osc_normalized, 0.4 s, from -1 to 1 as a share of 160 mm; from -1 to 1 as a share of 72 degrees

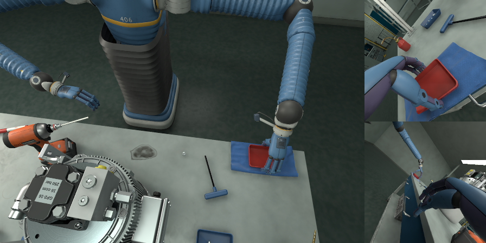R 510 -100 42, 13 60 -79, 17 77 61, 30, tips 15 19 144, 23 64 142, 6 64 142, -11 65 137. L 650 705 27, 0 0 -100, -100 0 0, 93, tips 15 10 142, 23 -98 142, 6 -98 142, -11 -99 137. Camera 955 380 837, -46 -5 -88, -13 99 1

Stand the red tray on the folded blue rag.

[0.000, 0.000, 0.000, 0.000, 0.000, 0.000, 0.49, 0.000, 0.000, 0.000, 0.000, 0.000, 0.000, 0.000, 0.000, 0.000, 0.000, 0.000, 0.000, 0.002, -0.003, 0.002, 0.000, 0.000, 0.000, -0.67, -0.002, 0.059, -0.002, 0.001, -0.042, -0.003, 0.000, -0.034, 0.000, 0.000, -0.029, -0.002]
